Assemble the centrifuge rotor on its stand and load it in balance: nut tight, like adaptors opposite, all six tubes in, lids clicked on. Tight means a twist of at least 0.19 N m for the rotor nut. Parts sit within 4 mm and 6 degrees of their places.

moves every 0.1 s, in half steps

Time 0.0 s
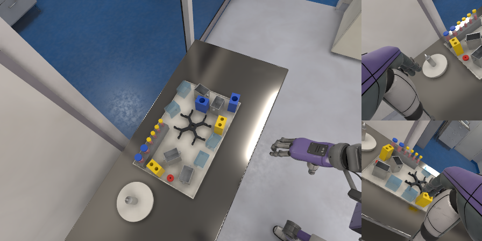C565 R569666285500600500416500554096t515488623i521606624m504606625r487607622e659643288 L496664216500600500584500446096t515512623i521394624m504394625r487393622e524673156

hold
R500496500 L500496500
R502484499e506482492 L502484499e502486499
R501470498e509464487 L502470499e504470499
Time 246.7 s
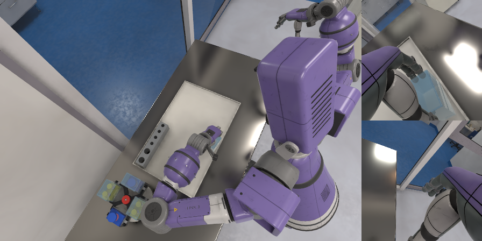C565 R603687437500600500444500583096t515488623i521606624m504606625r488607622e653695385 L515743329500600500442500419067t515497625i524415626m506414625r490459566e463684247

Lt502468496i499512499m500514497
Lt502470497i499513499r500500497
Lt502470496i499516499m499516497r500500497
hold
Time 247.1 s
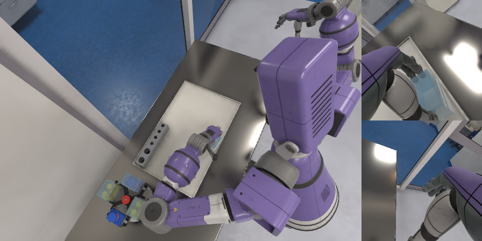C565 R603687437500600500444500583096t515488623i521606624m504606625r488607622e653695385 L515743329500600500442500419064t515494625i524415625m507414625r490459562e463684247

Lr500500497
L498494501
L493470498r500499497
L480444496500496500500
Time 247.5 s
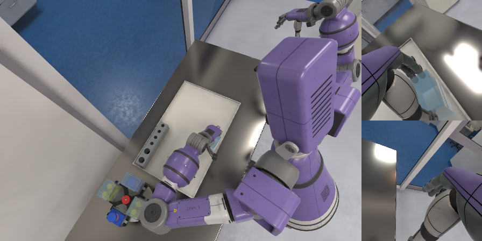C565 R603688437500600500444500583096t515488623i521606624m504606625r488607622e653695385 L513739329500600500442500419064t516494625i524415626m506415625r490459558e463682247

L450426488500486500500
L422424477500478500500t501470496r500499499
L403428468500472500500e520454419
L397434462498466501500
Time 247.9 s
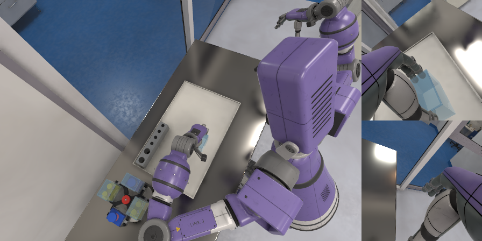C565 R603687437500600500444500583096t515488623i521606624m504606625r488607622e653695385 L496723324500600500457500410064t516494625i524415626m506415625r490458556e465673233

L395434456498462501500
L391434449500458500500
L392434445500456500500
L393438442498454501500
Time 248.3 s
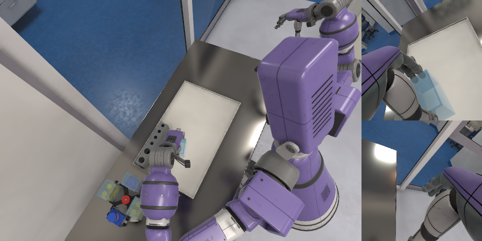C565 R603687437500600500444500583096t515488623i521606624m504606625r488607622e653695385 L473709313500600500487500401064t515494625i524415626m506415625r490458556e472668217

L394436438498452501500
L401436433500452500500
L404434428500450500500
L409438425498452501500
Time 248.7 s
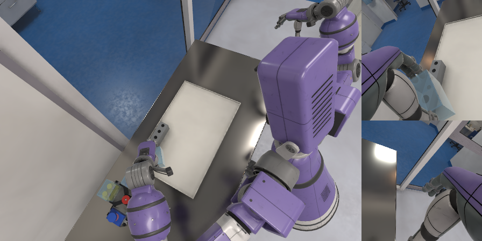C565 R603687437500600500444500583096t515488623i521606624m504606625r488607622e653695385 L452695298501600501523500403064t515494625i524415626m506415625r490458556e479667208

L408450421498450501500
L407466417498446501500
L408484408498446501500
L415496402499448502500
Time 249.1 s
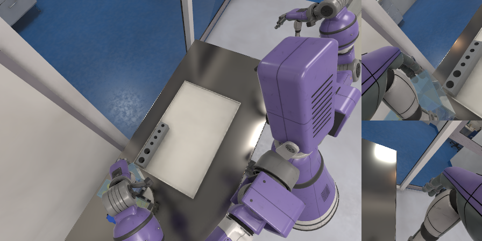C565 R603687437500600500444500583096t515488623i521606624m504606625r488607622e653695385 L432689279501600500558500419064t515494625i524415626m506415625r490458556e484666203

L419500397499450502500
L424502393498452501500e521506479
L430508389498458501500e520508482
L437516394499464502500e518508482
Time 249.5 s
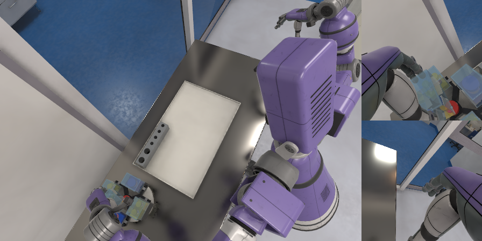C565 R603688437500600500444500583096t515488623i521606624m504606625r488607622e653695385 L416690256501600500582500443064t515494625i524415626m506415625r490458556e489667198

L450522410499472502500e514508485
L468526441498482501500
L483518472
L496506493
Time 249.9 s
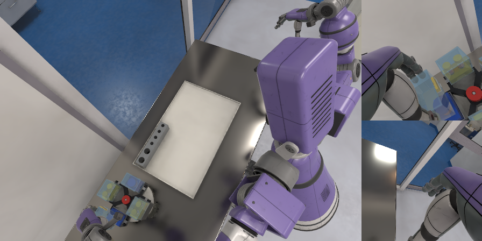C565 R603687437500600500444500583096t515488623i521606624m504606625r488607622e653695385 L410694245501600500588499452064t515494625i524415626m506415625r490458556e491669196

hold
hold
L500508500501500498500
L498516499503500495500
L498526501503502497500
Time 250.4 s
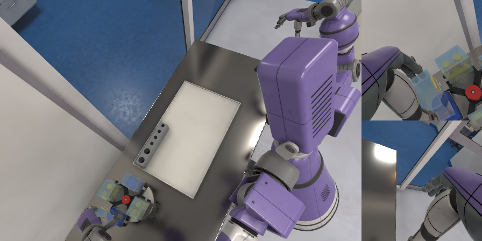C565 R603687437500600500444500583096t515488623i521606624m504606625r488607622e653695385 L410695245502600500588499452064t515494625i524415626m506415625r490458556e491669196

L501534502
L502540499
L500538500
L500522500
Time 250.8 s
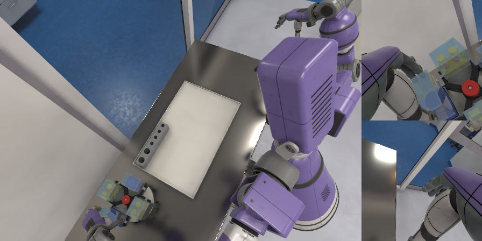C565 R603687437500600500444500583096t515488623i521606624m504606625r488607622e653695385 L410703245503600502587499452064t515494625i524415626m506415625r490458556e493669195

L500508500
hold
hold
hold
L502502501
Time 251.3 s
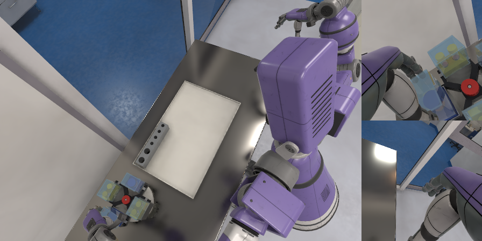C565 R603687437500600500444500583096t515488623i521606624m504606625r488607622e653695385 L410705245503600502587499452064t515494625i524415626m506415625r490458556e493669195

L506506505
L505508503498500501500
L502510501
L500510500
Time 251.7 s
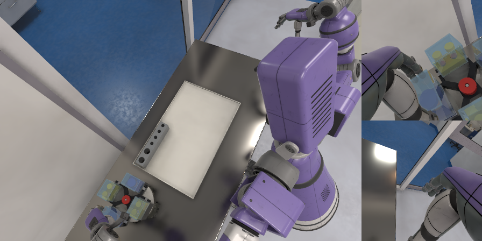C565 R603687437500600500444500583096t515488623i521606624m504606625r488607622e653695385 L411706246502600501587499451064t515494625i524415626m506415625r490458556e493669195

L500510500
L499512498
L499512498
L498510499
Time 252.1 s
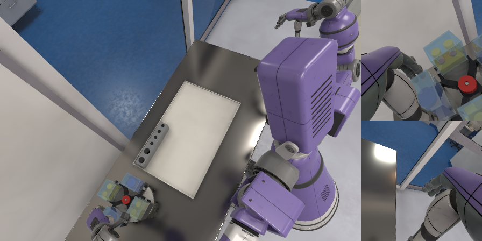C565 R603687437500600500444500583096t515488623i521606624m504606625r488607622e653695385 L411709245502600501587498452064t515494625i524415626m506415625r490458556e494669194

L498508501
L499510502
L501512502
L500512500
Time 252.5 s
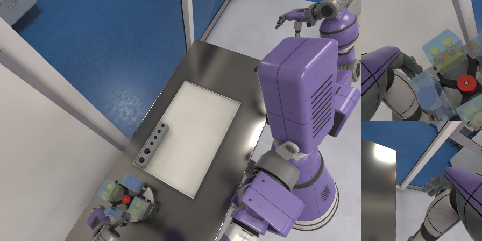C565 R603687437500600500444500583096t515488623i521606624m504606625r488607622e653695385 L411710246502600501587499452064t515494625i524415626m506415625r490458556e494669195

L500514500
L500500500t501469496m501515498r500499499
hold
hold
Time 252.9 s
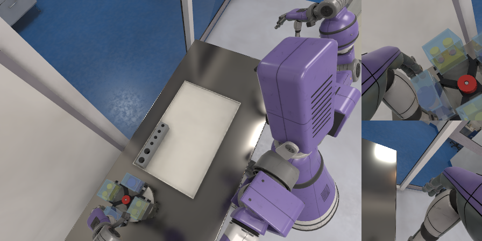C565 R603688437500600500444500583096t515488623i521606624m504606625r488607622e653695385 L410710246502600501588499452064t515494625i524415626m507415625r490457556e494669195

L500502500
hold
hold
hold
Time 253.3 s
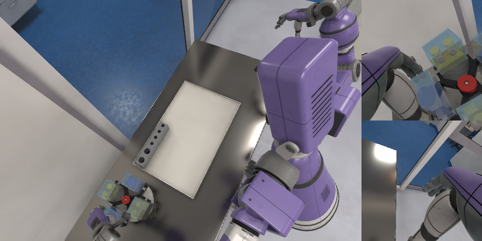C565 R603687437500600500444500583096t515488623i521606624m504606625r488607622e653695385 L410710246502600501588499452064t515494625i524415626m507415625r490457555e494669194

hold
L500500500t501475498i498512499m499512499
Lt500491500i499505500m500505500
Lt500501500i500499500m501500500
L500494500t500501500m500499500
L499466498t500501500i500498500m500498500
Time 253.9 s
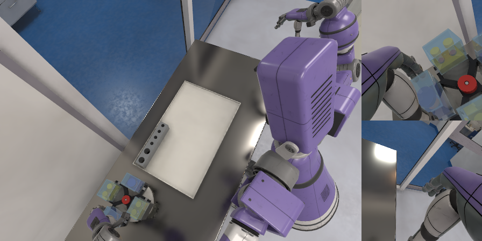C565 R603687437500600500444500583096t515488623i521606624m504606625r488607622e653695385 L411709246502600501587498452068t515497625i524413626m507413625r490457555e494669195

L503436497t500502500i500498500m500498500
L522420489t500504500i500495500m500494500r500501501
L544418479t500505500i500493500m500493500r500502505
L571424464t500503500r500503506
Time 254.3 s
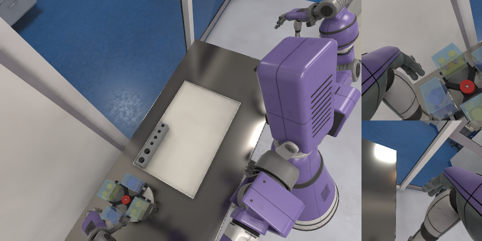C565 R603687437500600500444500583096t515488623i521606624m504606625r488607622e653695385 L417692242502600501587499452079t515501625i524407626m507407625r490458559e495668193

L589438455r500502506e557512466
L581452457m499499500r500501505e552514472
L560466470r500500504e540512480
L533482484
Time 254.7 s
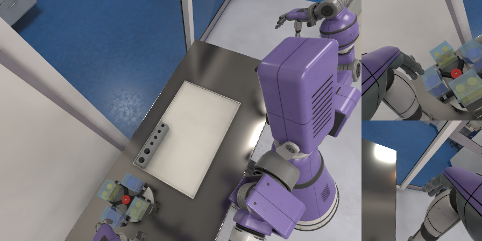C565 R603687437500600501444499583096t515488623i521606624m504606625r488607622e653695385 L432683234501600501588500452081t515502625i524406626m506405625r490460565e506671187

L509496495
Lr500500501
hold
hold
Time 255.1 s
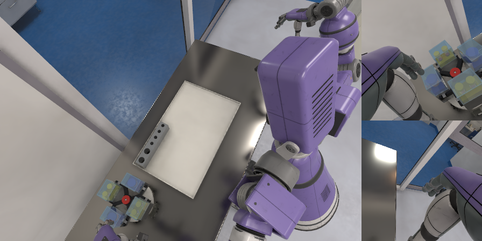C565 R603687437500600500444500583096t515488623i521606624m504606625r488607622e653695385 L433683234502600501587498452081t515502625i524406626m506405625r490460566e507671187

hold
hold
hold
hold
